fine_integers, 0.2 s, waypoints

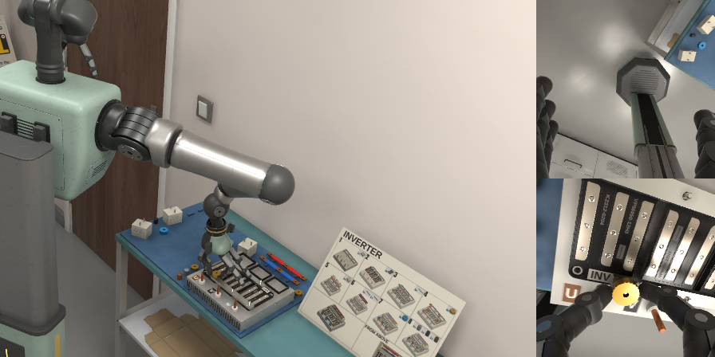R 266 -406 89, -2 -11 -99, -8 -99 11, 22, tips 0 -21 145, 23 98 133, 0 19 147, -23 98 133. L 437 209 547, 0 0 -100, 0 -100 0, 126, tips 0 76 145, 23 -74 147, 0 -74 147, -23 -74 147. Base. Camera -1084 -878 1239, 84 22 -49, 33 -93 14
26627,-40616,8881,30273,-1262,-199,2243,0,-2101,14466,2303,9826,13288,0,1912,14677,-2303,9843,13252,43749,20914,54699,-31409,-12,30,12610,0,7575,14486,2303,-7408,14653,0,-7408,14653,-2303,-7408,14653,0,0,0

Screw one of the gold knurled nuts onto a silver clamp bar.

26659,-40614,8899,30282,-1387,-209,306,0,-51,13556,2303,9454,13541,0,-1093,13108,-2303,9520,13555,43780,20889,54688,-31417,-13,16,12610,0,7575,14486,2303,-7408,14653,0,-7408,14653,-2303,-7408,14653,-1,1,-1
